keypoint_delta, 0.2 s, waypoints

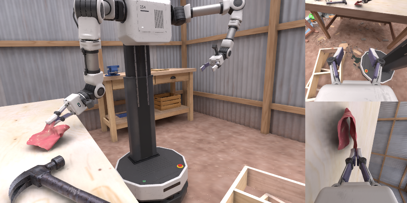R -379 197 633, -56 41 -72, -25 -91 -32, 2. L 333 69 1137, -69 43 -59, -65 0 76, 70. Camera 1035, -1 22 98, 100 6 0

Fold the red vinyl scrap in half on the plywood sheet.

R507524506492485497495493501 L500500500500500500500500500
